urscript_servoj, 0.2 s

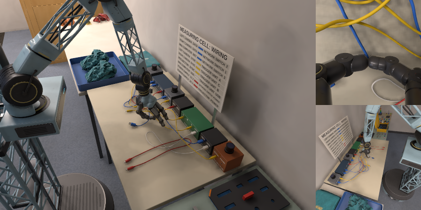R joints -23 46 -7 122 -24 7 75, 602 128 30, 14 -9 -99, 82 -55 17, 0, tips 0 -12 159, 30 95 176, 0 8 161, -30 95 177. Torso joints 606. Base. Camera 413 -843 909, 19 76 -62, 97 -23 1
servoj([-0.4004, 0.8002, -0.1196, 2.1327, -0.4109, 0.1204, 1.3167])
rq_move(255)
set_thumb([0.000, -0.012, 0.159])
set_index([0.030, 0.095, 0.176])
set_middle([0.000, 0.008, 0.161])
set_ring([-0.030, 0.095, 0.177])
set_torso([0.606])
set_base([0.000, 0.000, 0.0000])

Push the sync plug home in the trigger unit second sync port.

servoj([-0.4087, 0.8041, -0.1308, 2.1352, -0.4111, 0.1082, 1.3202])
rq_move(254)
set_thumb([0.000, -0.012, 0.156])
set_index([0.030, 0.109, 0.169])
set_middle([0.000, 0.006, 0.157])
set_ring([-0.030, 0.109, 0.169])
